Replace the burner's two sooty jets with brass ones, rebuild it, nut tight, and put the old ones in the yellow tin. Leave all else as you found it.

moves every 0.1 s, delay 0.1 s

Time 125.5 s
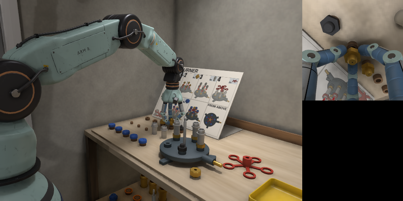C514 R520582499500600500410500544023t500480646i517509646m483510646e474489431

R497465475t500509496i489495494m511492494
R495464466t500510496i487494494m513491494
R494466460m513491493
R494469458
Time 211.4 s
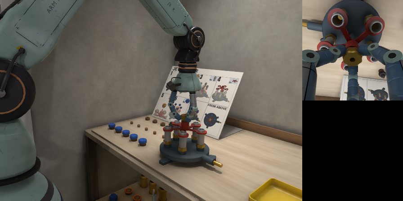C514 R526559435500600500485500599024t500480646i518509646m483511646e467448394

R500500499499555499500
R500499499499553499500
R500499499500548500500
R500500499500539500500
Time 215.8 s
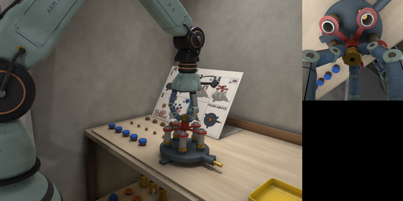C514 R526560435500600500438500421024t500480646i519507646m484512646e467448394

hold
Ri470499485m518476484
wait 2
Rt501515493i475497488m517481487
R500499500t500506498i491498497m506493497
R500498500t500499500i501500500m499500500
R500496500t500497500i502502500m497501500
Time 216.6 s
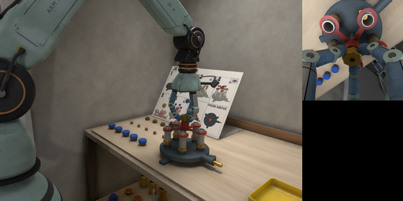C514 R526559435500600500442500419026t500479646i519507646m483513646e467448394

R500492500t500495500i503503500m496501500
R499488501500499500500t500491500i507507500m491503500
R494485503500488500500t500493500
R490485506500476500500i504505500m495501500
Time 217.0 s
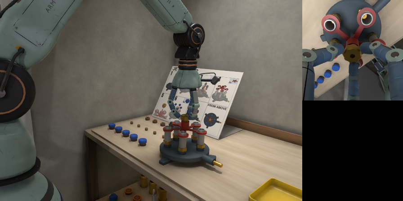C514 R526555435500600500444500417040t500471646i525512646m477515647e465446393

R485489508500465500500m498500500
R482495510500457501500i500501500
R481500511500453501500
R481504511500453501500m501499500
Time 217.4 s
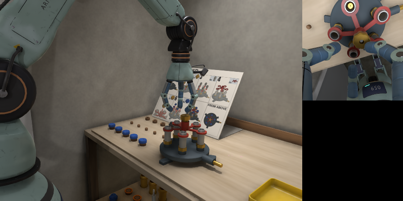C514 R519552439500600500497500400046t500469646i527515646m473515647e461444393

R481506511500453501500t500503500i495497499m505497499
R481508510500453501500t500499500i500500501m501500500
R483510510501454500500t500504499i495497498m505497498
R483511510501454501500t500500501i501501500m498501500
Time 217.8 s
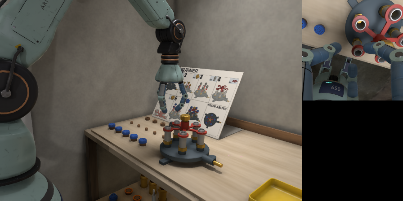C514 R511555443500600500563499423042t500470646i525514646m476514646e458443394

R483512509500453501500t500500501
R484514509500453501500i502501501
R485514509501453501500
R485515508501453501500
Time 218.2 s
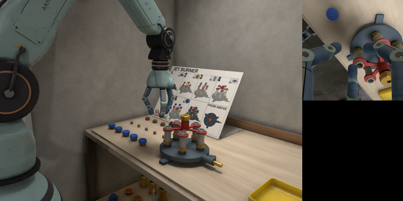C514 R503560447500600500599500483043t500471647i525515646m475515646e458444397

R485516508501453500500
R486516508500453500500
R487517507500453501500
R488518507500453501500
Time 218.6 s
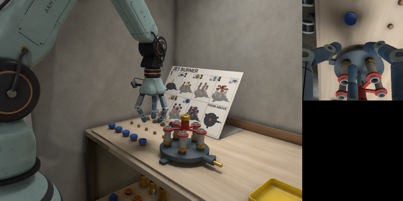C514 R497567451500600500586500552043t500471647i526515646m474515646e458446401

R489518507501453501500
R489518506501453500500
R490519505500453500500
R491520505500455501500
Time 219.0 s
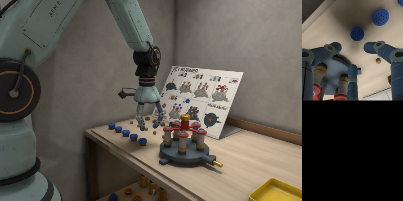C514 R492575454500600500530500595043t500471647i526515646m474515646e459450406

R493519504501465501500
R494517503501475500500
R496509502500487500500
hold
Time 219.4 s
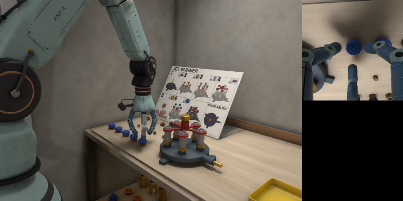C514 R489583455500600500483500599043t500471647i526515646m474515646e460453410

hold
hold
R501506500
R501512500t500503499i497499500m503498500
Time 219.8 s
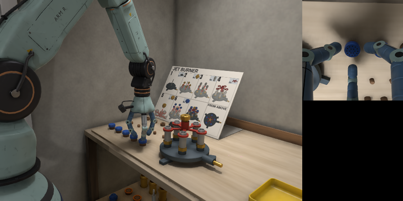C514 R489584455500600500482500598043t500471647i526515646m474515646e461453410

R501514500t500504499i496498499m503498499
R501512500t500502500i498499500m502499500
R500507500t500503499i496498499m503498499
Rt500500501i500500501m500500501
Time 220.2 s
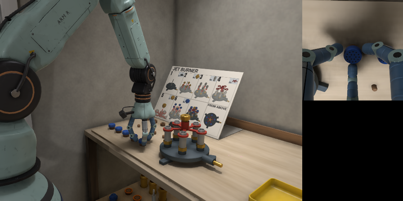C514 R489589456500600500482500598036t500474646i522513646m477513646e463456413

R500500500t500503499i496498499m503498499
Rt500504501i497498501m502499501
Rm503498500
Rt500504501i497498501m503499501
